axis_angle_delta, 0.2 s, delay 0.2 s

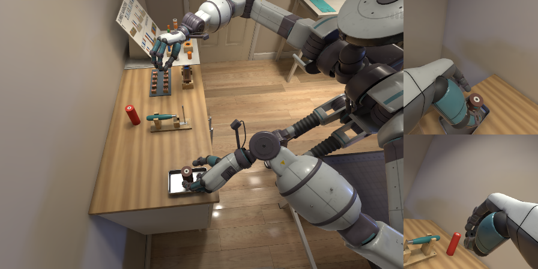R 825 -297 1070, 53 46 -72, 69 26 67, 15, tips 22 41 152, 33 75 154, 9 77 154. L 828 181 979, 57 -50 -65, -67 -75 0, 36, tips 21 -19 153, 21 -96 155, 8 -54 93. Base. Camera 856 422 1556, -15 -55 -82, -96 29 -2

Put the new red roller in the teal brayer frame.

right position: 0.0 0.0 0.1; gripper: 0.0; thumb: 0.2 2.0 -0.7; index: -0.2 -0.9 -0.3; middle: 0.0 -1.2 -0.5
left position: 0.8 -3.3 4.3; rotation: 0.22 0.21 -0.95 3.2; gripper: 3.6; thumb: 0.0 0.0 0.0; index: 0.0 0.0 0.0; middle: 0.0 0.0 -0.1
base: 0.0 0.0 0.0
